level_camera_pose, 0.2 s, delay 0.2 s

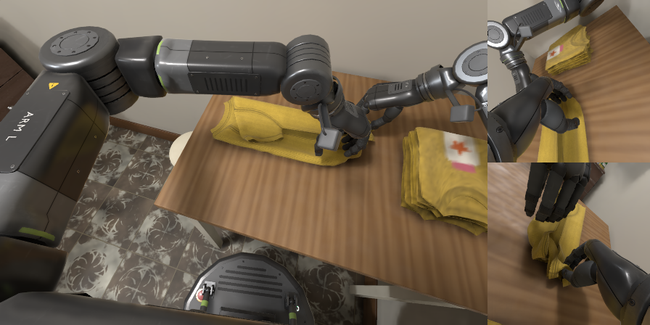R 304 441 352, 0 100 0, -92 0 38, 1, tips 17 41 123, 21 57 126, 4 57 125, -12 51 122, -27 53 109. L 189 398 252, 0 100 0, -100 0 -4, 46, tips 15 -16 125, 21 -77 126, 4 -78 126, -12 -78 122, -28 -80 109. Base. Camera 478, -2 87 49, 100 2 0
R576610338500600500408500538001t500500500i500500500m500500500r500500500l500500500 L547599313500600500400500496046t500500500i500500500m500500500r500500500l500500500 B500500500

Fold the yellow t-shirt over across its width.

R576610338500600500408500538000t500512496i499491496m500496498 L550599313499600504400499496047i500499500m500499500
